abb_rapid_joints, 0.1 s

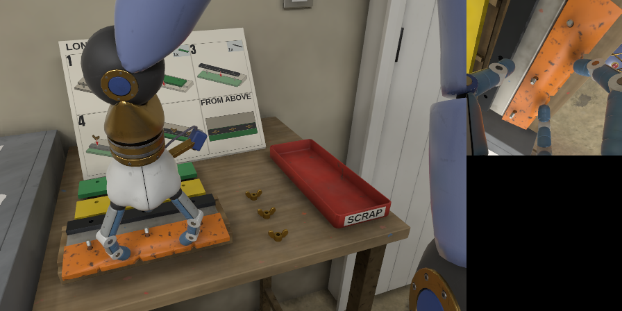R joints 38 24 57 132 -56 34 -101, 441 54 64, 24 -7 -97, -93 28 -25, 79, tips 0 -48 147, 41 24 146, -41 24 147. Torso joints 530. Base. Camera 57 170 381, 74 -49 -46, -57 -82 -2
MoveAbsJ [37.7,24.3,57.2,131.8,-56.0,34.3,-101.1], vmax, fine, tool0;
g_MoveTo 79.0;
Set_thumb [0.0,-47.7,146.9];
Set_index [41.1,23.6,146.4];
Set_middle [-41.1,23.5,146.6];
Set_torso [529.8];
Set_base [0.0,0.0,0.0];

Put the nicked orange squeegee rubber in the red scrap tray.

MoveAbsJ [37.8,23.6,57.6,133.4,-55.4,33.4,-100.5], vmax, fine, tool0;
g_MoveTo 78.9;
Set_thumb [0.0,-48.4,146.9];
Set_index [41.7,23.9,146.7];
Set_middle [-41.3,23.8,146.6];
Set_base [-0.1,0.0,0.0];
